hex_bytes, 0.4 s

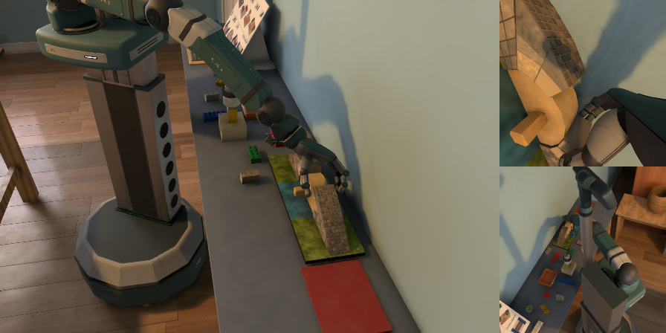R 190 685 773, 12 75 -65, 98 1 20, 66, tips 16 6 125, 21 87 126, 4 86 125. Base. Camera 1565, 0 62 78, 100 -1 0

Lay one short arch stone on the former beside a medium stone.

7B47FD7908008008004E27FF8128018017F1803800800800800800800
